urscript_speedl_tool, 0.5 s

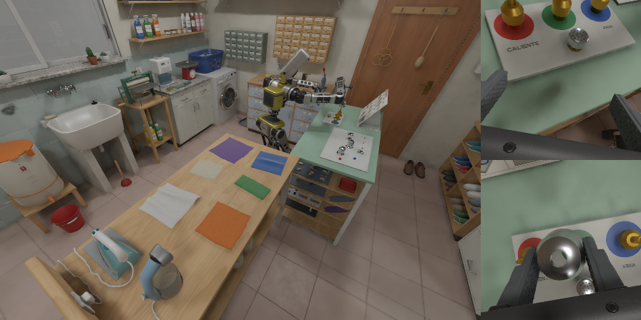R 996 767 1851, 35 91 -21, -49 -1 -87, 46. L 872 846 2015, 34 63 -70, -90 0 -43, 110. Base. Camera 1797, 0 63 78, 100 -1 0

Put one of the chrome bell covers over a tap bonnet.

speedl(in_tool([-0.026, -0.132, 0.034, 0.00, 0.00, 0.00]), a=5) # right
rq_move(158) # right
speedl(in_tool([0.000, 0.000, 0.000, 0.00, 0.00, 0.00]), a=5) # left
rq_move(0) # left
set_base([0.000, 0.000, 0.000])
